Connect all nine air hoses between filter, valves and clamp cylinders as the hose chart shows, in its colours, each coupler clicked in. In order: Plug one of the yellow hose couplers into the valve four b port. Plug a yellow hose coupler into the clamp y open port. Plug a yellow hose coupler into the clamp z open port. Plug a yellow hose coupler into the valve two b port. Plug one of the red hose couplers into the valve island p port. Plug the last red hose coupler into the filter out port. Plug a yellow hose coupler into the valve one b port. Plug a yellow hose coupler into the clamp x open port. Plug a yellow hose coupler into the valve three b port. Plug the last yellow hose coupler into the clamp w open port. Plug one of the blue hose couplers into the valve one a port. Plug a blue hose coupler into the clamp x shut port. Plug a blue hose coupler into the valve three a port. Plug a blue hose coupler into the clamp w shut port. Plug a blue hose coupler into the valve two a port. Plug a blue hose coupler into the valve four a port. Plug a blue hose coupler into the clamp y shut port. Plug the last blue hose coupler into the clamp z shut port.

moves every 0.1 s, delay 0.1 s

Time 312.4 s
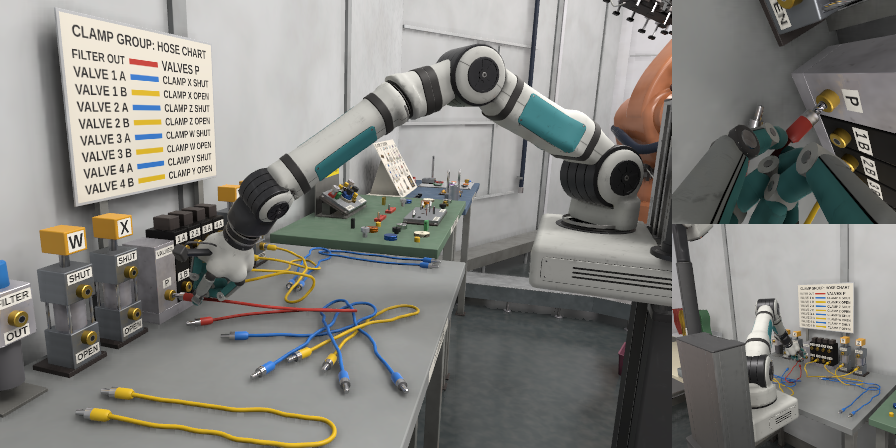C512 R436583475447580528522481596014t500491647i480507593m516521646r498509646l512504624e556483481

hold
hold
hold
R501498501499502499500
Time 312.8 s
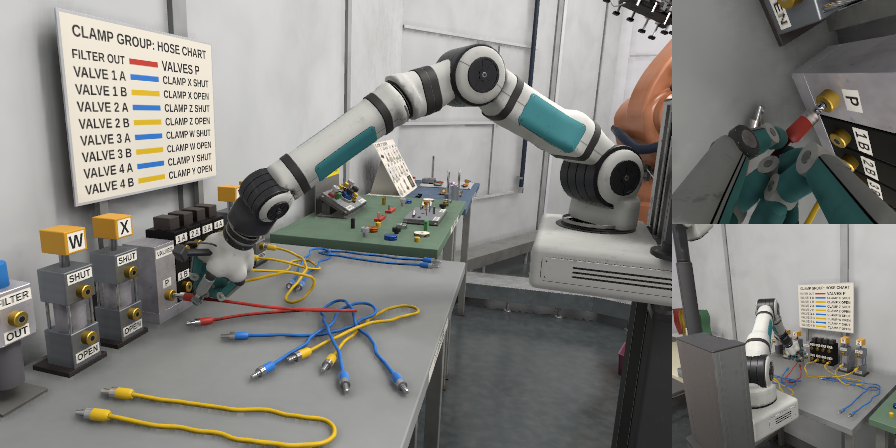C512 R436583475447580528522481596014t500491647i480507593m516521646r498509646l512504624e556483481

R501499501499503497500
R501499501499503497500
R501498501499503497500
hold
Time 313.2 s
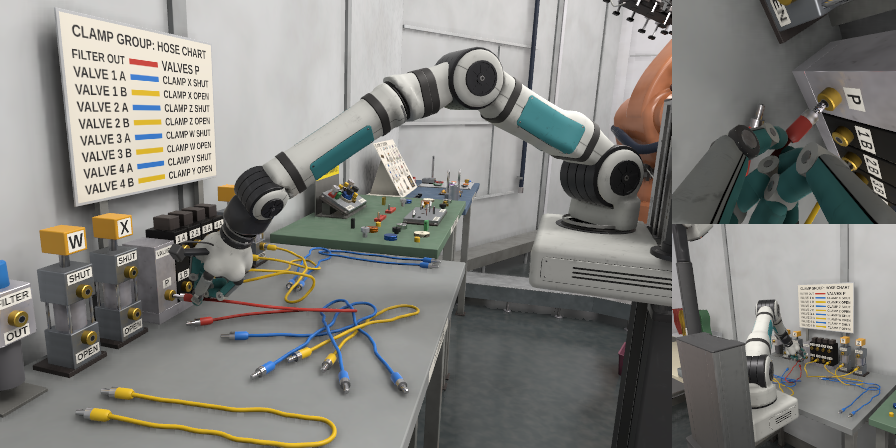C512 R436583475451582529525482595014t500491647i480507593m516521646r498509646l512504624e555485481

hold
hold
hold
hold
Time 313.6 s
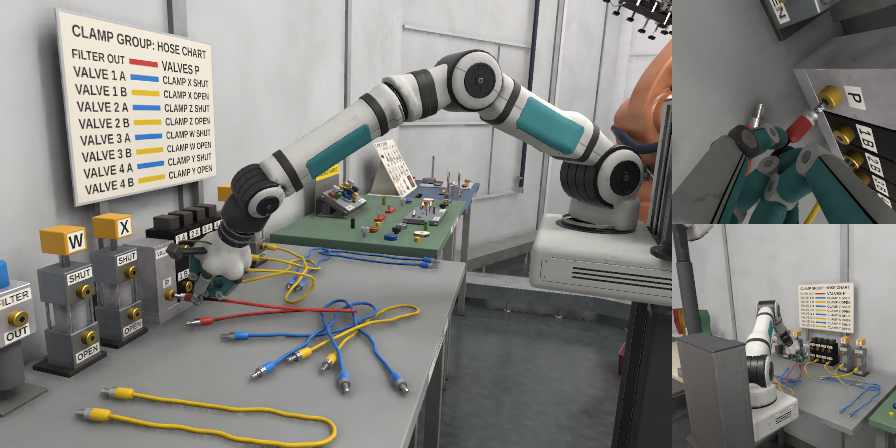C512 R436583475452583529526481595014t500491647i480507593m516521646r498509646l512504624e555486481

hold
hold
hold
hold
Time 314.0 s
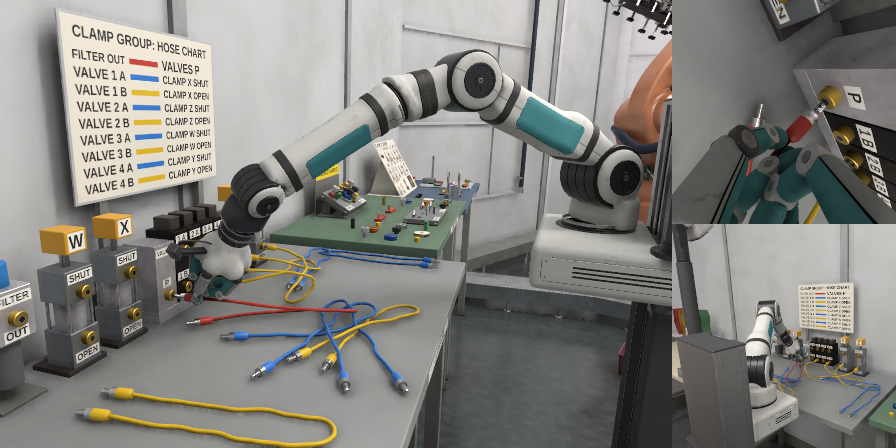C512 R436583475452583529526481595014t500491647i480507593m516521646r498509646l512504624e555486481

hold
hold
hold
hold
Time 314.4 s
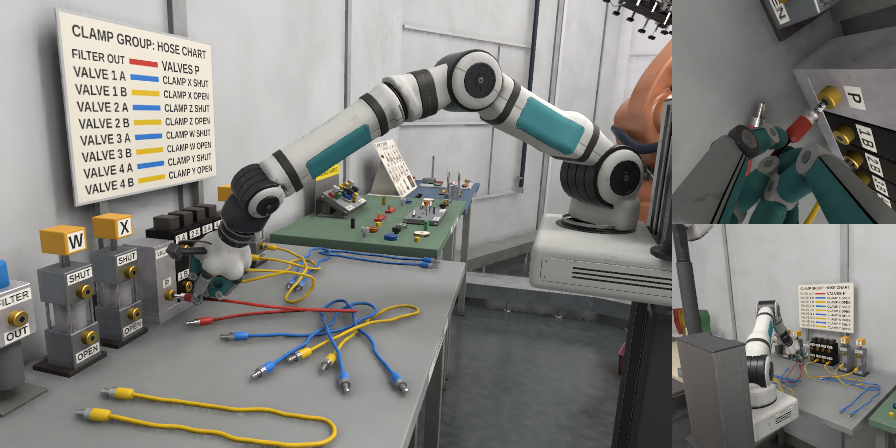C512 R436583475452583529526481595014t500491647i480507593m516521646r498509646l512504624e555486481

hold
R500498500
hold
R499498500
